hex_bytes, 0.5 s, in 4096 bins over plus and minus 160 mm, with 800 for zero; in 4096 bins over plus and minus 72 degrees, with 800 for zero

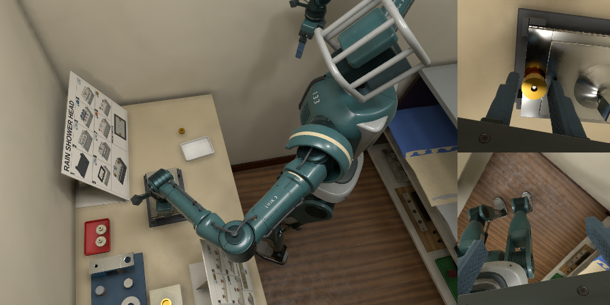R 332 848 987, 0 100 0, 46 0 89, 110. L -145 1114 443, -1 100 0, -11 0 99, 33. Base. Camera 1195, 5 85 52, 100 -6 0

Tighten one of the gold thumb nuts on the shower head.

8008008008008008000007FB7F98008017FA1A7B24800800800
